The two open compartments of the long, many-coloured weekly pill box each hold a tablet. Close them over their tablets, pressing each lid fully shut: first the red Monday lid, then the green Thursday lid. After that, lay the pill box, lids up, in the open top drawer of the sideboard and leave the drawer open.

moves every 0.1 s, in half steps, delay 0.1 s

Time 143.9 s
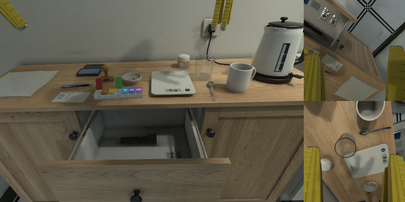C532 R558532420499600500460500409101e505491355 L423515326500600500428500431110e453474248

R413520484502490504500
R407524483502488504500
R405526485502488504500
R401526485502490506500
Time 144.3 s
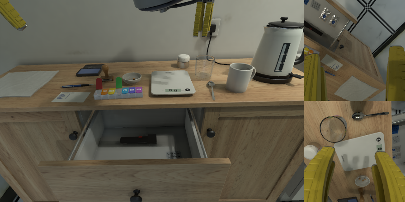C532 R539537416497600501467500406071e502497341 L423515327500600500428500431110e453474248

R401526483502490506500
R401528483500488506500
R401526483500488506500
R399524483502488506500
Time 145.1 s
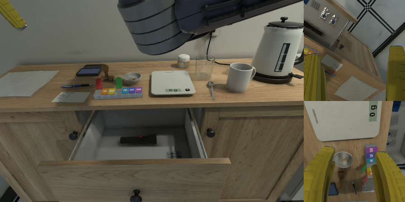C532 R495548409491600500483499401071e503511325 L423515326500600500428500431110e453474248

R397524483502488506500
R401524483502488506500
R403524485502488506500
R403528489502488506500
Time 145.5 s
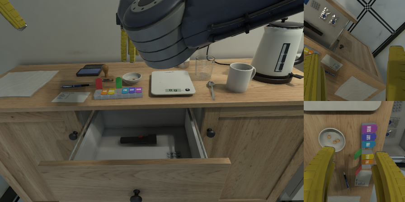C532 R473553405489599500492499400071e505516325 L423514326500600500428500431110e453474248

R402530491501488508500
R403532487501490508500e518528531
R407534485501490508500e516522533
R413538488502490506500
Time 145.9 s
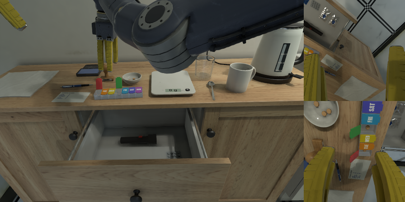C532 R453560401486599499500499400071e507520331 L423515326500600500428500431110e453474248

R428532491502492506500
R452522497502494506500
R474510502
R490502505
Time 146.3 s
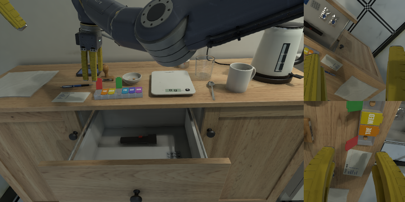C532 R441566400484599498505499400071e507518336 L423515326500600500428500431110e453474248

hold
hold
hold
hold
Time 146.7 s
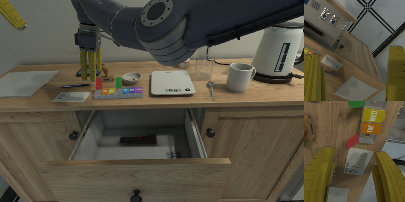C532 R441566400483599499505500400071e507518336 L423515326500600500428500431110e453474248

R500518498
R500536494
R503544488
R503538486
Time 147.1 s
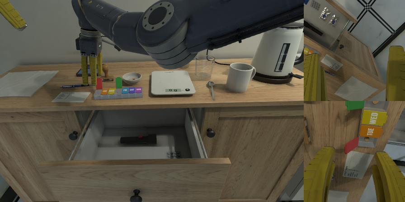C532 R441572399483599499505500400071e508520335 L423515327500600500428500431110e453474248

R502518478
R500494472
R498482468e502514472
R500486468e509524481
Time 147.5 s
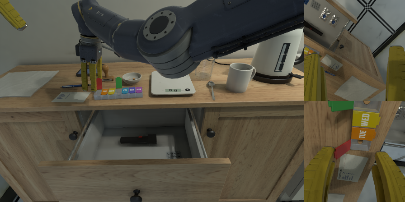C532 R441572393483598499505500400071e509523330 L423515326500600500428500431110e453474248

R502494466e513530481
R501498460e513530481
R501508458e517534481
R501518460e519536483
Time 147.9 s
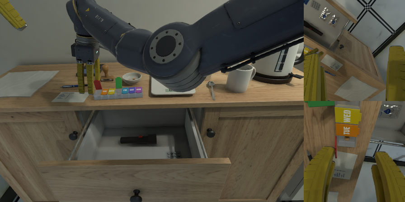C532 R442572385483599499505500400071e512530326 L423515326500600500428500431110e453474248

R500524466e521536491
R502528474e522532500
R501526486e518526505
R500520494e514518507
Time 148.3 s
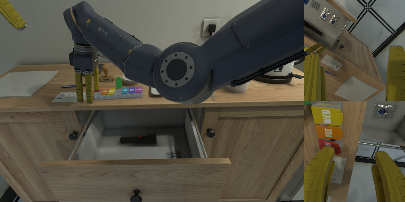C532 R442577379483599499505500400071e516537325 L423515327500600500428500431110e453474248

R500512500e511514509
Re509512513
R502494506e511510521
R505482514e510506533
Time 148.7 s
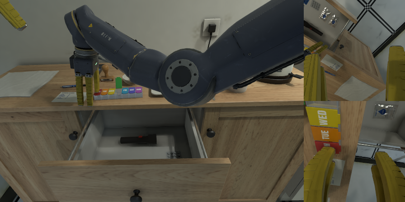C532 R442578379483599499505500400071e518539328 L423515326500600500428500431110e453474248

R513478539e509502543
R522484560e509498547
R535490575e512500553
R543492575e518506551
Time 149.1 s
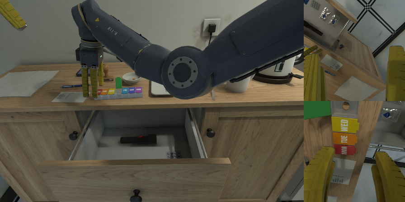C532 R447574391483599499505500400071e520539338 L423515326500600500428500431110e453474248

R554498556
R560504528e528534504
R554506508e523532490
R534502500
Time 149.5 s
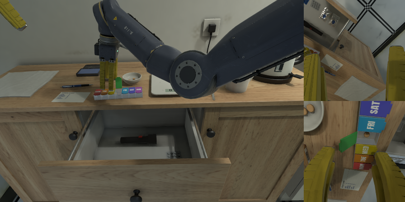C532 R458574399482598499505500400071e526545341 L423515326500600500428500431110e453474248

R516502499
hold
R502500500
hold
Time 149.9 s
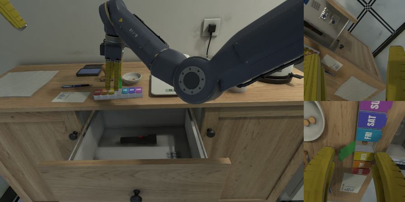C532 R460575399483599499505500400071e527546341 L423515326500600500428500431110e453474248

R500498498
R499494488500498500500
R500486476
R500484468
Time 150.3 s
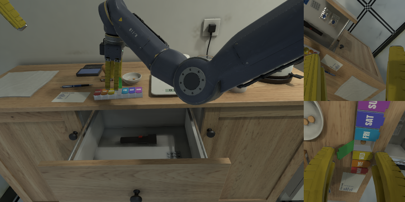C532 R461573396483598499506500400071e527546339 L423515326500600500428500431110e453474248

R500486466
R500490466
R503496464
R503508458e510518475
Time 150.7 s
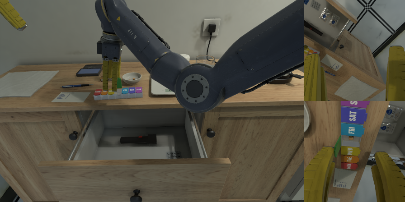C532 R461571389483598499506500400071e527548334 L423515326500600500428500431110e453474248

R503518456
R503524462
R502528472
R501526486
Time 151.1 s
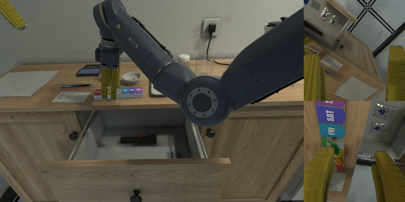C532 R461575381483599499506500400071e530552328 L423515326500600500428500431110e453474248

R500522494
R500514498
R502504502
R507492509504500496500
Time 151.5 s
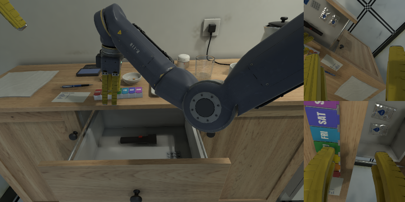C532 R462578380483599499506500400071e530553326 L423514326500600500428500431110e453474248

R517480521509500491500
R535480543515502485500
R548490560520502479500e513506537
R546500557517502481500
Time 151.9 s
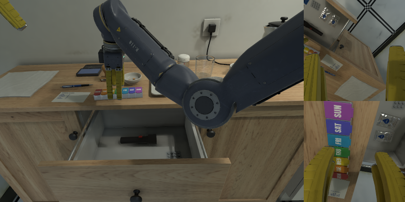C532 R468575388493599510506510401071e531553331 L423515326500600500428500431110e453474248

R533500542513502487500
R517500521
hold
hold
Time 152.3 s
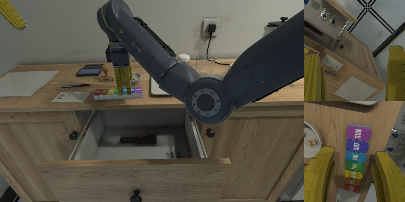C532 R473575394499599515505515401071e533554334 L423515326500600500428500431110e453474248

hold
R500516498500498500490
R500532498
R502538498
R500532500
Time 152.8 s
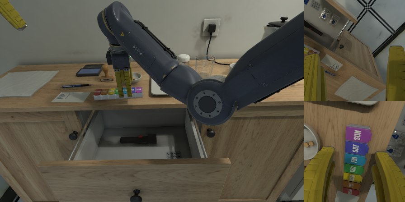C532 R473579394499599515506515401066e535556334 L423515326500600500428500431110e453474248

R500520500
hold
hold
R500500500500500500473
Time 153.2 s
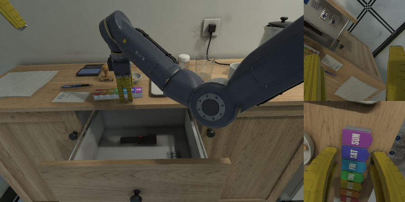C532 R473583394499599515506515401062e536557334 L423514326500600500428500431110e453474248

R500502500
hold
hold
hold
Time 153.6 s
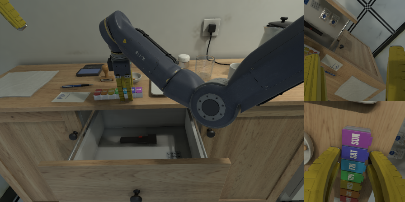C532 R473583394499599515506515401042e536557334 L423515326500600500428500431110e453474248

hold
hold
hold
Re507504511
Re516508523
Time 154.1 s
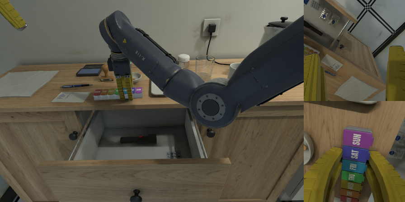C532 R473583394499599515506515401042e536557335 L423515326500600500428500431110e453474248

Re522508532
R500500500e520506531
R500486498e503500512
R501470492e483492481
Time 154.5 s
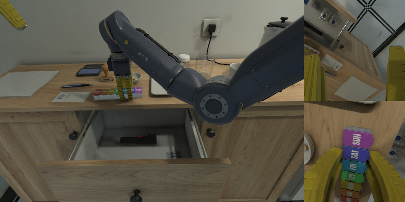C532 R473583394499599516506516401041e539558340 L423515326500600500428500431110e453474248

R501470460500504504500e478498440
R505480426502512506500
R509490402501516508500
R511498397501516510500e531532432
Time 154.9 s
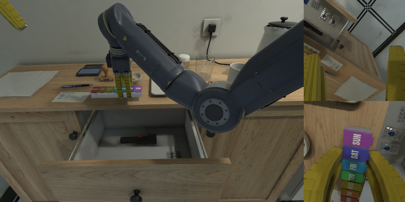C532 R474577383495599516500516401041e538560324 L423515326500600500428500431110e453474248

R511508395499516512500e553542462
R515520399499516510500e564544480
R521546423498514504500
R531576452496510496500
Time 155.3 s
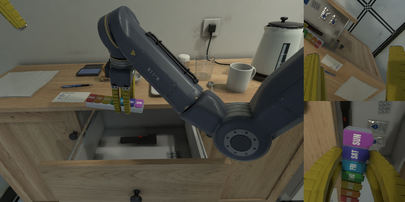C532 R477580361490598518488517402041e550569319 L423515326500600500428500431110e453474248

R542594479495508490500
R545596491497508490500
R542592497497508490500e547522489
R540586499499506492500e541518487
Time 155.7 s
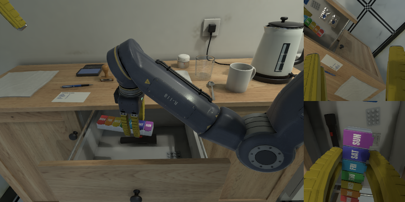C532 R485599357498599516482515403041e561575317 L423515326500600500428500431110e453474248

R530566500498504494500e531514490
R518544499500502496500e524510504
R508524501e513506511
R504508500
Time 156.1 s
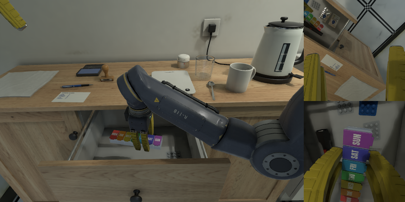C532 R491612357503599516480516403041e566577317 L423515326500600500428500431110e453474248

hold
hold
R499512508
R499528518
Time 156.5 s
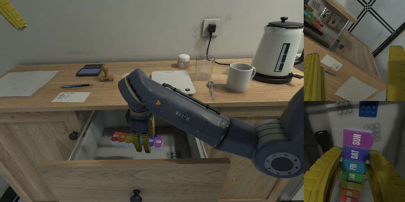C532 R491613357503599516480516403041e566577317 L423515326500600500428500431110e453474248

R500552530
R499568538e501500508
R501572540e501500512
R503566536e499500510
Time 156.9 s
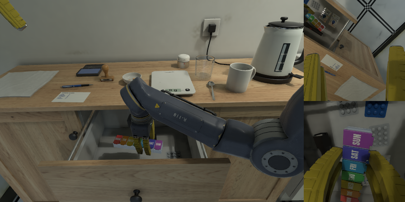C532 R491625364504599515480516403041e566577319 L423515326500600500428500431110e453474248

R502556522e500500502
R499546512e498500500
R500536504
R502526500
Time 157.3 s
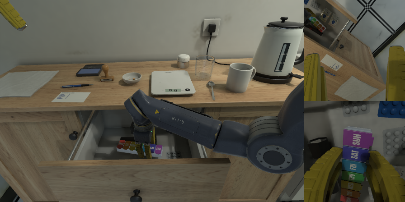C532 R491637369503599515480516403041e565576319 L423515326500600500428500431110e453474248

R502520498
R500516498
R500510500
hold
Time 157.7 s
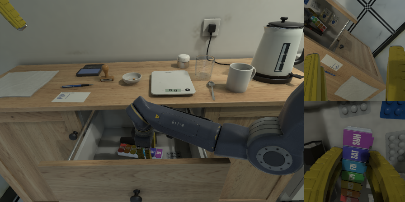C532 R491641368503599516480516403041e565576318 L423515326500600500428500431110e453474248

hold
R500504500
R500506500
R500506500
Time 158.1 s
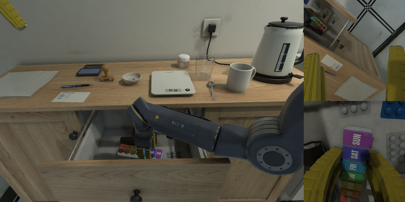C532 R491641368503599515480516403042e565576319 L423514326500600500428500431110e453474248

hold
hold
R500506500500500500517
hold
hold
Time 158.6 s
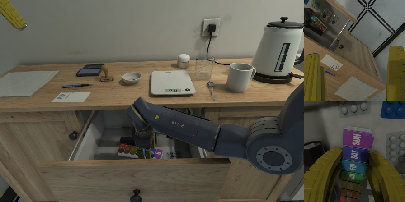C532 R491641368503599515480515403042e565576319 L423514326500600500428500431110e453474248

hold
hold
hold
R500494498
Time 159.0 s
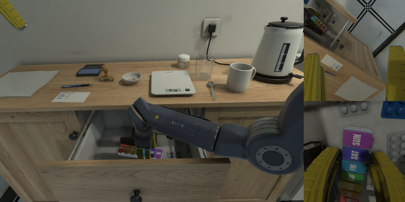C532 R491642369503599515480515403059e565576319 L423515326500600500428500431110e453474248

R500480498
R500460498
R500444496e503502508
R497434488e501500508
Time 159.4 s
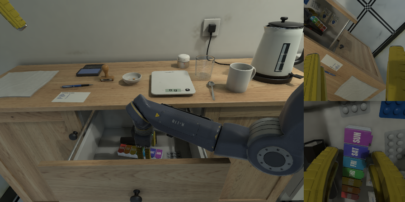C532 R491635368502599515480515403059e566577319 L423515326500600500428500431110e453474248

R492430473e496498502
R487424463e488496497
R483416463e482492503
R478412468498500502500e481492509
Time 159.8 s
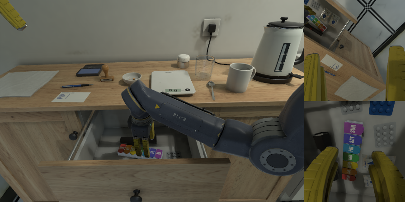C532 R489620362502599516480516403059e565576318 L423515326500600500428500431110e453474248

R476410474497500510500e483492509
R473412484497498516500e485494509
R472418492497498518500e483492511
R476432498497498516500e485492511
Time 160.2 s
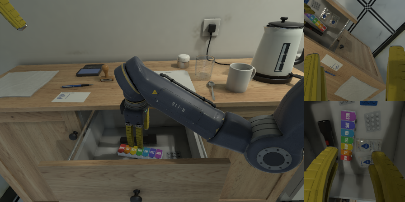C532 R484601358493599514480513403059e562575320 L423514326500600500428500431110e453474248

R482452499497498514500e489494509
R490472499
R496488500
hold
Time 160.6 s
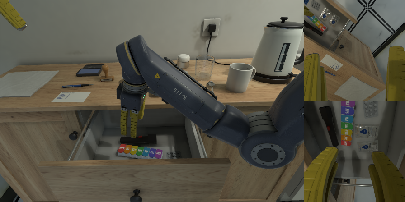C532 R481592357485598513480510403059e560574321 L423515326500600500428500431110e453474248

hold
hold
hold
hold
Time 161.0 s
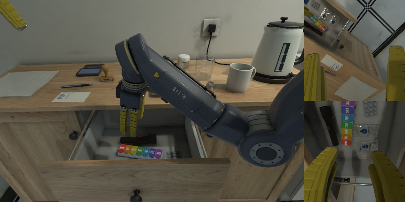C532 R481592357485598513480510403059e560574322 L423515326500600500428500431110e453474248

hold
hold
hold
hold
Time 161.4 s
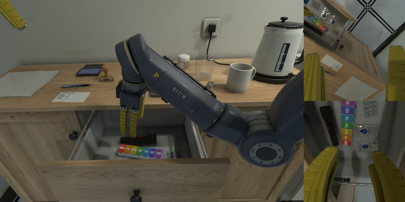C532 R481592357485598513480510403059e560574322 L423515326500600500428500431110e453474248

done
